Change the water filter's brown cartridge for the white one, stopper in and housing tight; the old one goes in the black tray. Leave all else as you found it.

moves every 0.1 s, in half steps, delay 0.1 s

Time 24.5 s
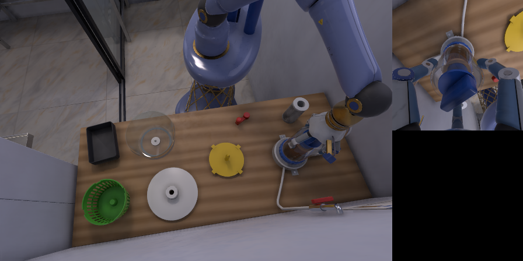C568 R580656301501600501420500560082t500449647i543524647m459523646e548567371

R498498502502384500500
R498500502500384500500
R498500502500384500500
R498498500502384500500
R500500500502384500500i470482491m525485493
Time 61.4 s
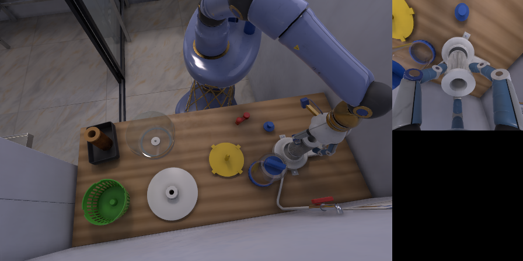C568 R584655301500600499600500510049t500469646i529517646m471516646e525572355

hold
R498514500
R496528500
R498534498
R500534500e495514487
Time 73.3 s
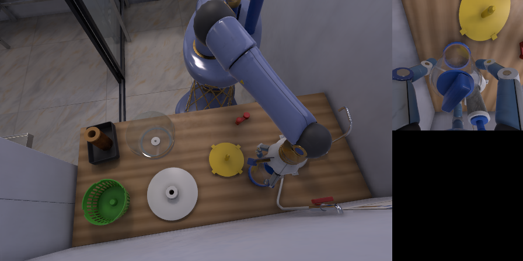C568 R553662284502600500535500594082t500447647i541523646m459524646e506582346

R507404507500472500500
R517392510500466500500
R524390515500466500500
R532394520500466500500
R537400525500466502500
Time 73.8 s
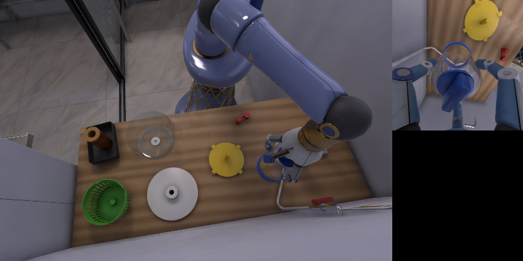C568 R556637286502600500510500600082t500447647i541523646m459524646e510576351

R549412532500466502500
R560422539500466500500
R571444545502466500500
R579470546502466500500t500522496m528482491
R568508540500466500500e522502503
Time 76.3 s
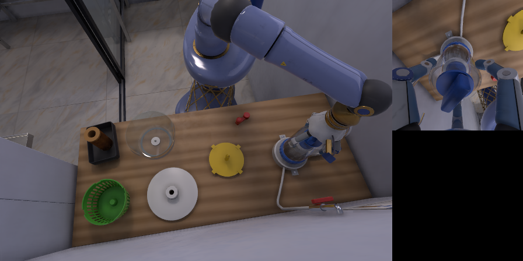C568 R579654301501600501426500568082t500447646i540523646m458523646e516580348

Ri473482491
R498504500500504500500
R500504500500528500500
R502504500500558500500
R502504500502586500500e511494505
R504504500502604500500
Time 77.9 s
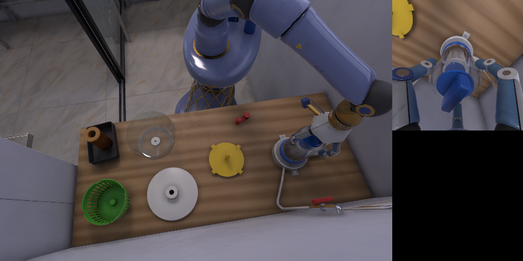C568 R586654301500600498600500503082t500447646i541523646m459524646e526572355

R497506496500616500500
R495506495500614500500
R494506497500614500500
R494506497500614500500m527480492
R494506499500614500500
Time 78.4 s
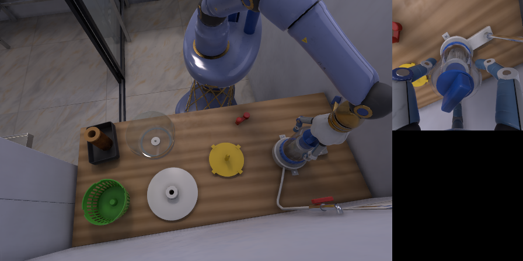C568 R585654298499600499552500415082t500447646i541522646m459524646e531570359

R494504499500616500500
R494504501500614500500
R494504503500614500500
R496504503500614500500
R496504503500616502500
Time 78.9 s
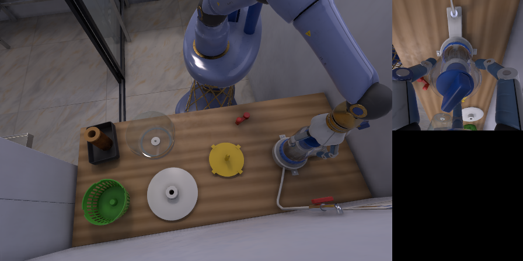C568 R582655297499600501451500413082t500447646i541522646m459523646e536568363

R498504504500614502500
R498504504500614500500
R500504504500614500500e513498512
R500504504500616500500
R502504504500614500500
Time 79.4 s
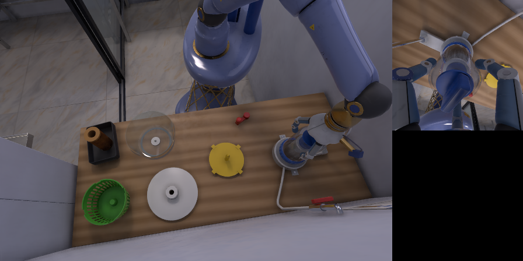C568 R579655299500600502400500499082t500447646i540522646m458523646e541567366

R503504504500612502500
R504504502500596502500
R502506500500574500500t500518498i479486495m521485495
R502504500500542500500t500506500i493495499m507495499
R502504498500516500500t500499500i501500500m499500500
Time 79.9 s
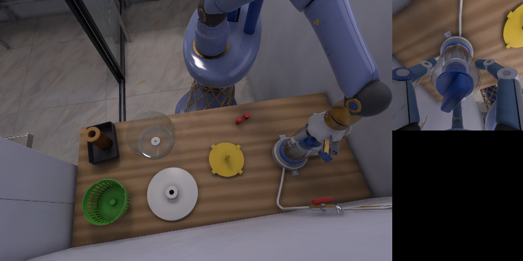C568 R579655302502600501433500574082t500447646i540523646m458523646e545567370

Rt500499500m499500500
Rt500498500i501500500m499500500
R500502500t500497500i501500500m498500500
R500500500500496500500t500494500i506503500m494503500
R502498498500472500500t500496500i509505500m492504500
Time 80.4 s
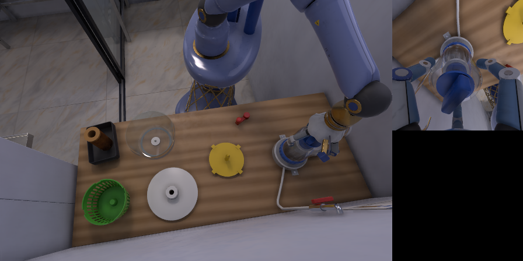C568 R580655302501600501435500576089t500443646i543524646m455525646e546567370

R502498496500444500500t500499500i507505500m495504500
R502498496500416500500t500502500i503503500m498502500
R502498498500396500500
R500500500500390500500
R498500500500388500500
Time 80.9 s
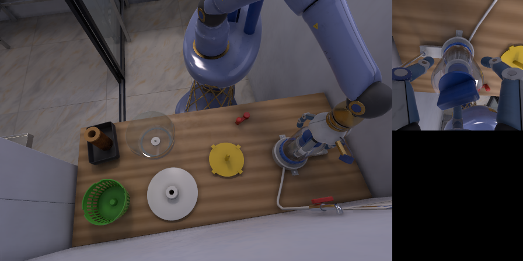C568 R580655299500600502401500517100t500442646i550529646m450529646e543567368

R498498500500388500500
R500498500500388500500
R500500500500390500500
R500500500500388500500
R500500500500388500500
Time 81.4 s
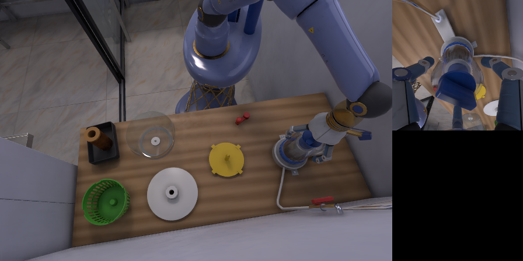C568 R582655298498600501436499423100t500442646i550529646m450529646e538567365

R500500500500388500500
R500500500502388500500
R500500500502388500500e476508481
R500500500500388500500
R500498500500390500500
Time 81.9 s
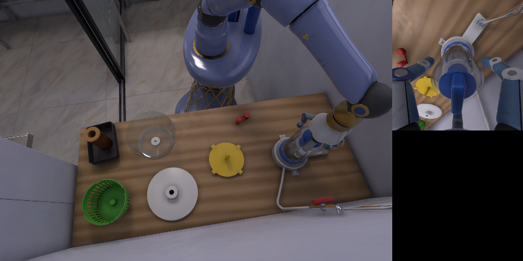C568 R584655298498600499535500406100t500442646i550529646m450529646e533569361

R500498502500388500500
R498500500500386500500
R498502500500388500500
R500500500500388500500
R500500500500388500500
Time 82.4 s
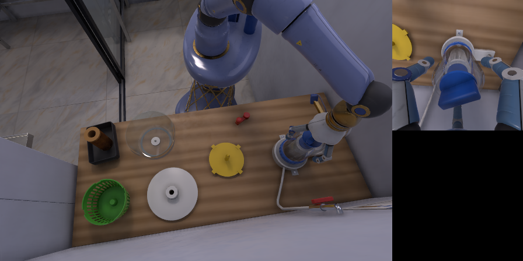C568 R585655301500600498599499484100t500442646i550529646m450529646e528570357

R500500500500390500500
R500500500500390502500
R500498502500388502500e480518481
R500500500500386500500
R500500498500388500500
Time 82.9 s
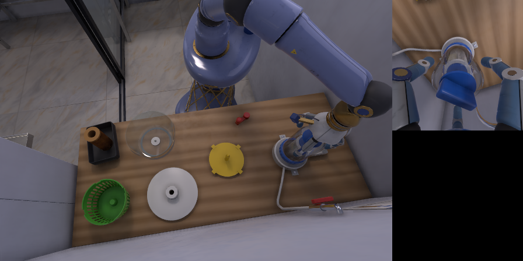C568 R583655302501600499564500577100t500442646i550529646m450529646e523574353

R500500500500388500500
R500500502500388500500
R500500500500390500500
R500500500500390500500
R500498500500408500500
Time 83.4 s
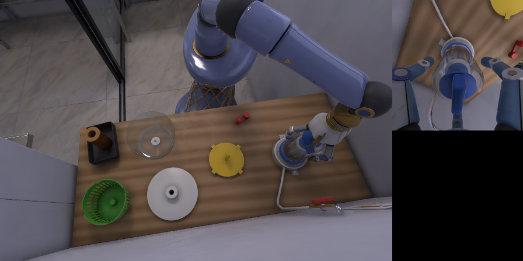C568 R581655302502600501465500594100t500442646i550529646m450529646e519578349

R500498500500428500500t500504500i497498500m503498500
R498500500500460500500t500509500i492495500m508495500
Rt500512500i489493500m511494500
R500502502i490494500m510494500
Rt500497500i498499500m503499500
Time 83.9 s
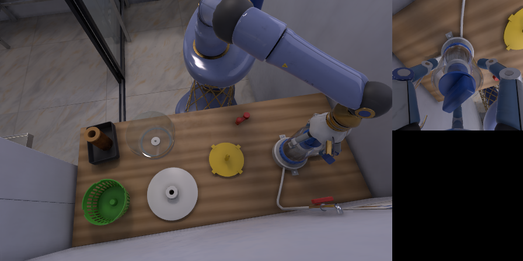C568 R580655301501600501428500570085t500450647i543525646m455526646e517581347

R500500500500500500500t500506500i487493499m513492499
Rt500516498i475486495m524486495
R500500500500504500500t500525495i467482490m533481490
R500500498500528500500
R500500498500556500500e506496503
R500500498500584500500t500522496
R500500500500602500500m532480491
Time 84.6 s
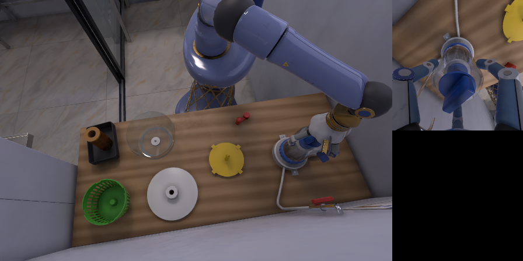C568 R580655301501600501444500583082t500451646i542524646m457525646e517580348

R500500500500612500500
R500500498500612500500
R500500498500612500500
R500502498500614500500
R500502498500612500500e513488512
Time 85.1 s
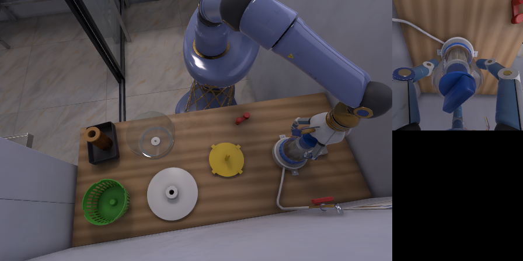C568 R582655303502600500540500591082t500451646i542524646m457525646e521575352

R498500498500612500500
R498500498500614500500
R498500498500614500500
R498500498500614500500
R498500498500614500500
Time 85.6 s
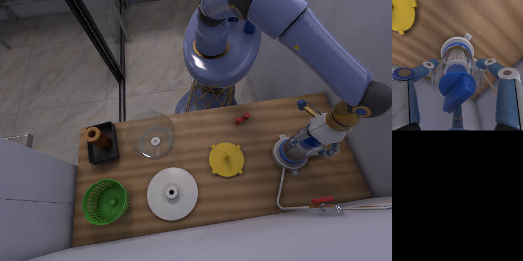C568 R585655302501600498599499511082t500451646i542524646m457525646e526572356

R498500500500614500500
R496500500500612500500
R496500500500612500500
R498500500500614500500
R498500500500612500500i467484490m531479491
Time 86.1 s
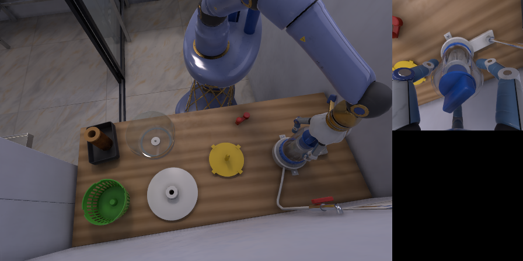C568 R585655299499600499559499419082t500451646i542524646m457525646e531569360

R498500500500612500500e515496510
R496500500500612500500
R496500500500614500500
R498500502500614500500
R498500502500614500500
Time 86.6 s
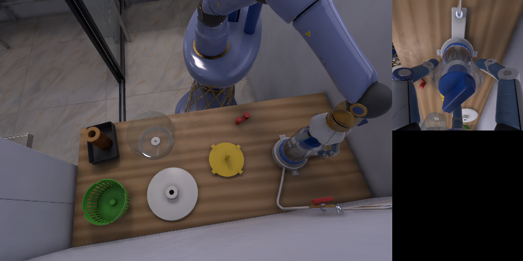C568 R583655298498600500460500409082t500451646i542524646m457524646e536568363

R498500502500612500500
R498500502500612500500
R498500502500612500500
R500500502500614500500
R500500502500614500500
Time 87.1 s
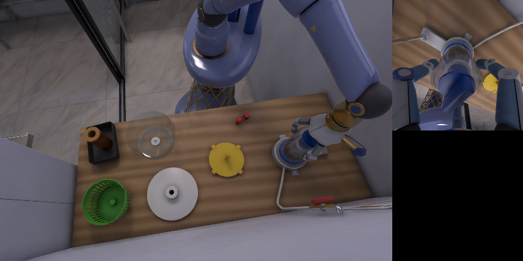C568 R580655299500600502401500490082t500450647i542524646m456524646e541567366

R500500502500610500500
R500500502500594500500
R502500500500572500500t500517497i476487494m525485494
R502500500500540500500t500506499i491496499m509495499
R502502500500514500500t500499500i501500500m499500500
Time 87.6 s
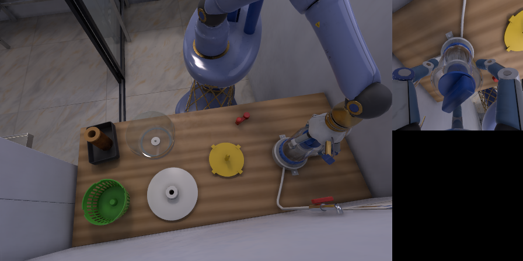C568 R580656301501600501431500572082t500450646i542524646m456524646e546567369

Rt500499500i501501500m499500500
Rt500498500i501501500m498500500
R500502500t500498500i501501500m498500500
R500502500500494500500t500494500i505503500m495502500
R500500500500472500500i507504500m495503500
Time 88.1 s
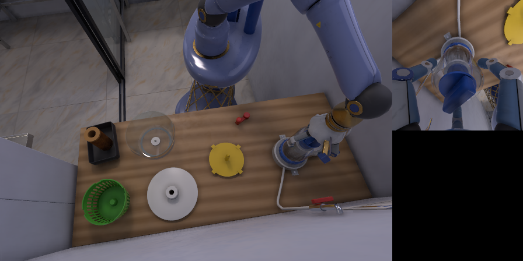C568 R580656301501600501435500576089t500447646i545526646m454525646e547568369

R498498500500444500500i505503500m497503500
R498496500500416500500
R498498500500398500500
R500500500500392500500
R500500500500390500500e474500485
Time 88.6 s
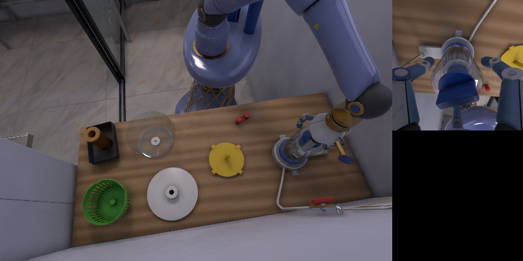C568 R580656299500600502402500518099t500443646i550529646m450528646e544567368

R500498500500386500500
R498498500500388500500
R500498502500388500500
R500500502502388500500
R500500500502390500500
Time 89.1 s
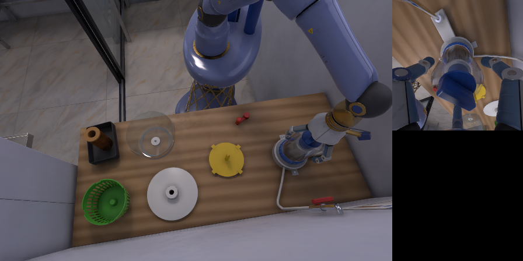C568 R582655298498600500436499424099t500443646i550529646m450529646e538567364

R500500498500388500500
R500500500500388500500
R500500500500388500500
R500500500502390500500
R498500500502388500500
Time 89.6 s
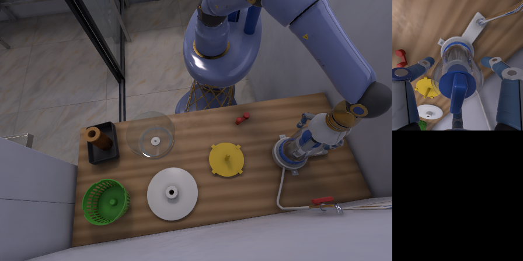C568 R584656298498600498534499406099t500443646i550529646m450529646e533568361

R498500500500388500500
R500500500500388500500
R500500500500388500500
R500500500500388500500e476512481
R500500502500390500500
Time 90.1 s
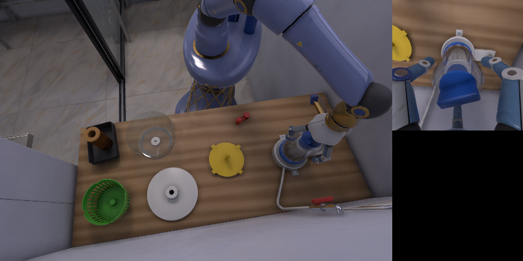C568 R585656300500600498598500482099t500443646i550529646m450529646e528571357

R500500500500388500500
R500500500500388500500
R500500502500390500500
R500500502500388500500
R500500500500388500500
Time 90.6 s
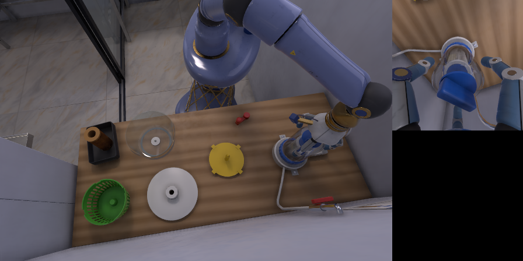C568 R583656302502600499565500576099t500443646i550529646m450529646e523574353

R500500500500388500500
R498498500500388500500
R500498500500390500500e484522484
R500500500500392500500
R500500500500406500500
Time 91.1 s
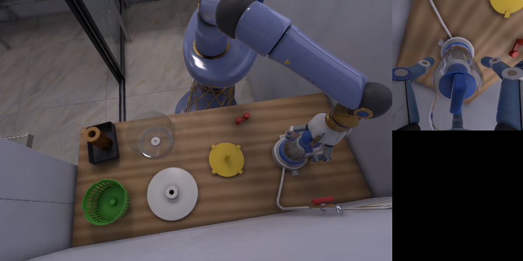C568 R581656302502600501467500594099t500443646i550529646m450529646e518579349

R500498500500428500500t500504500i497498500m503499500
R500498500500460500500t500510500i492496500m508496500
R500502500t500513500i489494500m511494500
R500502500500498500500t500509500i490494500m510494500
Rt500501500i495497500m506496500
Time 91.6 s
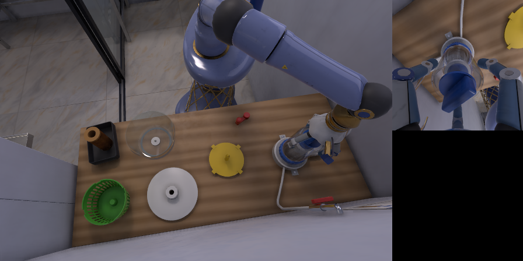C568 R580656301501600502430500571085t500450647i543525646m456526646e517581347

Rt500510499i484491498m517489498
Rt500520496i474485493m528483493
R500500500500506500500t500523496i471483492m531482492
R500500498500528500500i472484492
R498500498500556500500
R498500498500584500500
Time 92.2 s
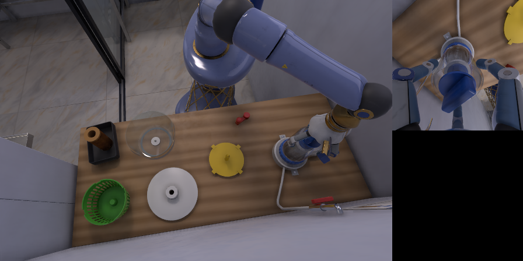C568 R580656301501600502440500580083t500450646i542524646m457525646e517581347

R498500498500604500500
R498500500500614500500e511484511
R498500500500614502500
R498500500500614500500
R498500500500614500500m530481491
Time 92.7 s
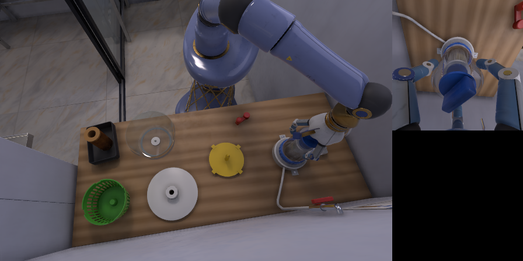C568 R582656303502600500533500594083t500451646i542524646m457526646e520577351

R498500500500614500500
R498500500500614500500
R498500500500614500500
R498500500500614500500
R498500500500614500500i471485492m529480491
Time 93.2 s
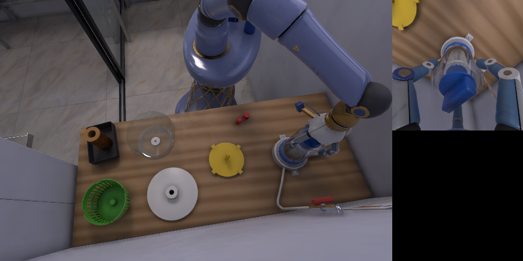C568 R584656302501600498598500518082t500451646i542524646m457525646e525572355

R498500500500614500500e515494510
R498500500500614500500
R498500500500612500500
R500500500500614500500
R500500500500614500500
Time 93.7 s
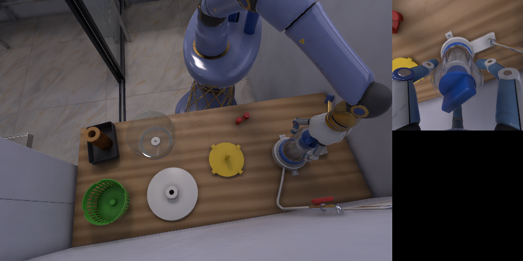C568 R585656299499600498564500423082t500451646i542524646m457525646e530570359

R498500500500614500500
R498500500500614500500
R500500500500614500500
R500500500500612500500
R500500498500612500500
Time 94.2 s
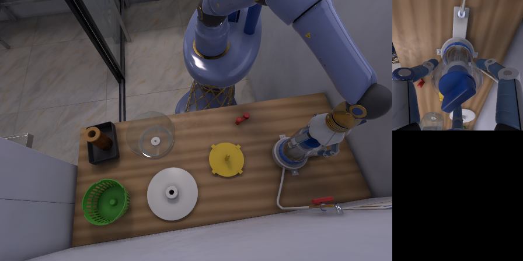C568 R583656298498600501464500407082t500450646i542524646m457525646e536568362

R500500498500614500500
R500500498498612500500
R500500500498612500500
R500500500500614500500
R500500500500612500500
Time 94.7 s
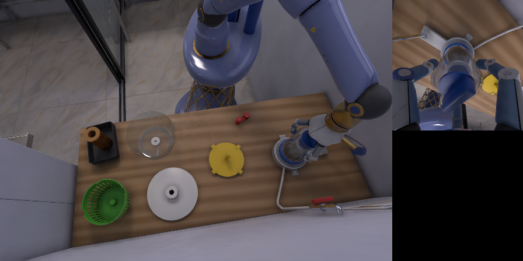C568 R581656298500600502401500486082t500450646i541524646m456524646e541568366

R500500498500598500500
R500500498500582500500
R500500498500568500500
R500500498500556500500
R500500498500544502500m528479491
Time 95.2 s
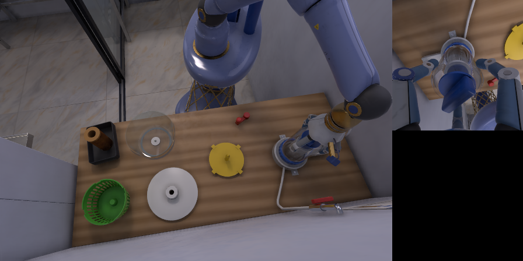C568 R580656300501600502420500561082t500451646i542523646m457526646e545568368

R500500498500534502500i469488492m526476492
R498500496500520500500i466493492m523472492e496498498
R498500496i465496492m521469491
R498500496500508500500i464498492m520468491
Ri464499493m520467491
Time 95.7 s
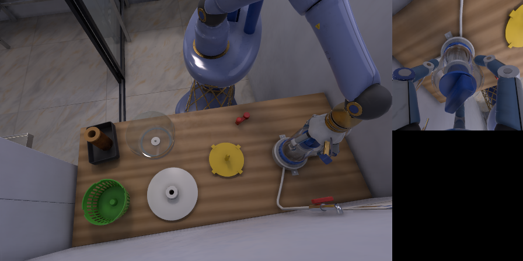C568 R580656301501600502431500573082t500451646i546517646m462531646e546568369

Ri464500493m520466491
Rt500516497i472497495m518474494
R498498498500504500500t500505500i491499500m506493500
R498498500500498500500t500499500i501500500m500501500
R498498500t500499500m499501500
Rt500498500i501501500m499501500
Rt500498500i502501500m499501500
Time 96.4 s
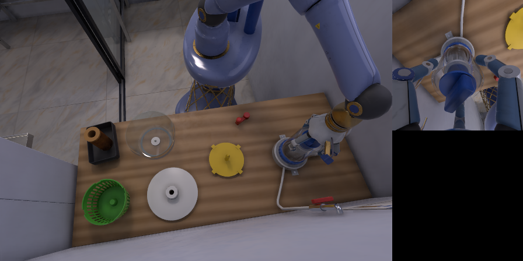C568 R580656301501600502429500571086t500449647i548518646m460532646e546568369

Rt500495500i504504500m495501500
Rt500490500i507509500m488502500
R500494500t500490500i506511500m487500500
R502474500i504509500m491499500
R502448500t500501500i499504500m498497500
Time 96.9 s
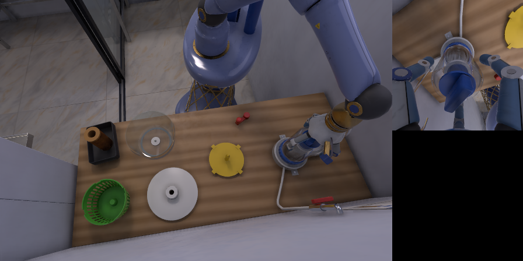C568 R580656301501600502430499572104t500440647i553526646m450534647e546567369

R498422502t500496500i503504500m496500500
R494406503t500490500i507506500m491503500
R489410511t500485500i513508500m487507500
R485424524t500484500i514508500m486508500
R474444549t500488500i510506500m490506500
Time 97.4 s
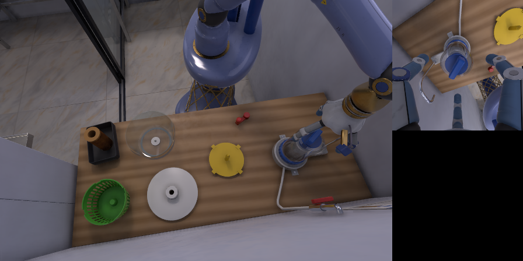C568 R579636302501600501430500572125t500429647i561535647m439535647e543563372

R461464574t500494500i505503500
R455478587
R455488589
R463494574
R475498553
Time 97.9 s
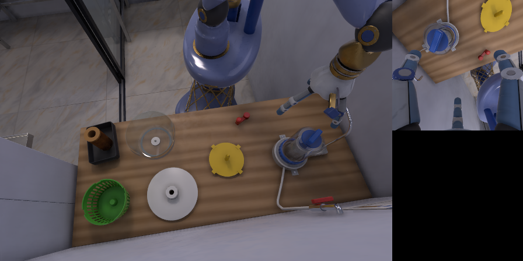C568 R570627320502600501430500572142t500418647i571541647m429541647e532549390

R488500529
R495500509
hold
hold
hold
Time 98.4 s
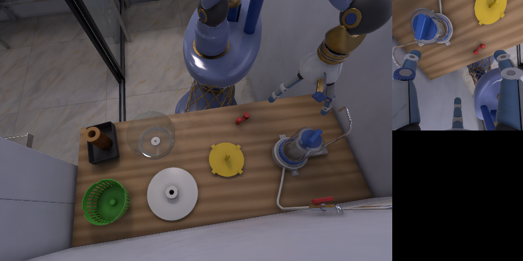C568 R566626328501600502430500572142t500418647i571541647m429541647e528546396

hold
hold
hold
hold
hold
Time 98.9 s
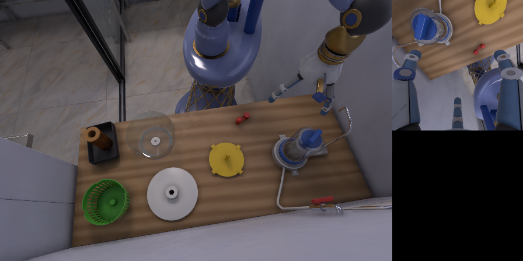C568 R566626328501600502430500572142t500418647i571541647m429541647e528546396

hold
hold
hold
hold
hold
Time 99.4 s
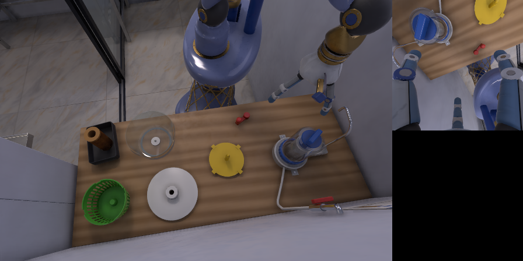C568 R566626328501600502430499572142t500418647i571541647m429541647e528546396

done
